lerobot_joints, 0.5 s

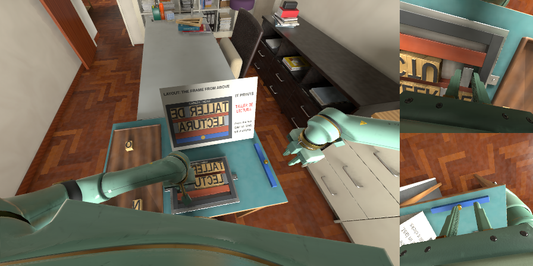R joints 88 58 -115 109 -125 74 -72, 400 -299 130, 0 0 -100, -96 -30 0, 30. L joints 22 28 -65 114 66 -116 -56, 268 105 28, 0 0 -100, -30 95 0, 23. Torso joints 408. Base. Camera 114 10 654, 56 8 -83, 13 -99 0
{"right_j1.pos": 88.0, "right_j2.pos": 57.6, "right_j3.pos": -115.0, "right_j4.pos": 108.9, "right_j5.pos": -124.7, "right_j6.pos": 74.0, "right_j7.pos": -72.4, "right_grip.pos": 27, "left_j1.pos": 21.7, "left_j2.pos": 28.4, "left_j3.pos": -64.9, "left_j4.pos": 113.8, "left_j5.pos": 66.4, "left_j6.pos": -116.0, "left_j7.pos": -56.5, "left_grip.pos": 21, "t1.pos": 408.3, "forward.pos": 0.0, "left.pos": 0.0, "turn_left.pos": 0.0}

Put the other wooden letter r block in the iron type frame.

{"right_j1.pos": 88.0, "right_j2.pos": 57.6, "right_j3.pos": -115.0, "right_j4.pos": 108.9, "right_j5.pos": -124.7, "right_j6.pos": 74.0, "right_j7.pos": -72.4, "right_grip.pos": 27, "left_j1.pos": 22.7, "left_j2.pos": 31.3, "left_j3.pos": -64.4, "left_j4.pos": 120.6, "left_j5.pos": 72.4, "left_j6.pos": -122.0, "left_j7.pos": -52.4, "left_grip.pos": 21, "t1.pos": 408.3, "forward.pos": 0.1, "left.pos": 0.2, "turn_left.pos": 0.0}
